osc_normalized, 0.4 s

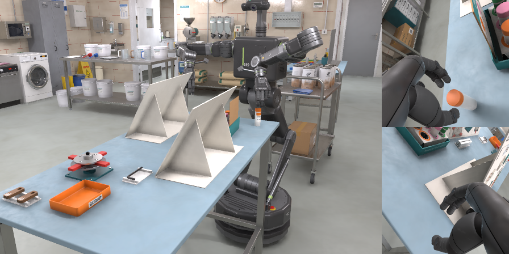R 358 -233 991, 0 0 -100, 78 63 0, 45, tips 15 17 124, 24 78 125, 6 77 125, -10 40 66, -22 39 60. L 328 191 975, 0 0 -100, -77 -64 0, 45, tips 15 -17 124, 24 -77 125, 6 -77 125, -10 -40 66, -21 -39 59. Base. Camera 1825 1023 1380, -72 -62 -30, -65 76 -1

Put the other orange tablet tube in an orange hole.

[0.000, 0.000, 0.000, 0.000, 0.000, 0.000, 0.05, 0.000, 0.000, 0.000, 0.000, 0.000, 0.000, 0.000, 0.000, 0.000, 0.000, 0.000, 0.000, 0.000, 0.000, 0.000, -0.001, 0.001, -0.056, 0.000, 0.000, 0.000, 0.19, 0.000, -0.016, 0.000, 0.000, 0.013, 0.000, 0.000, 0.009, 0.000, 0.000, 0.001, 0.010, 0.000, 0.000, 0.000, 0.000, 0.000, 0.000]
